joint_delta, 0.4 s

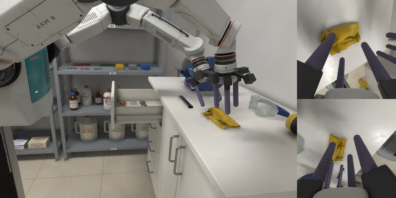R joints 126 14 41 73 -32 -71 -98, 761 -114 283, 23 0 -97, -40 -91 -10, 56. L joints 122 14 33 71 5 -45 27, 787 28 253, 25 -52 -81, 5 -83 55, 77. Torso joints 684. Camera 385 -692 522, 16 93 -34, 99 -15 5

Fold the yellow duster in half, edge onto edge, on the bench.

R500500500499500500500500 L515487500518500515512500
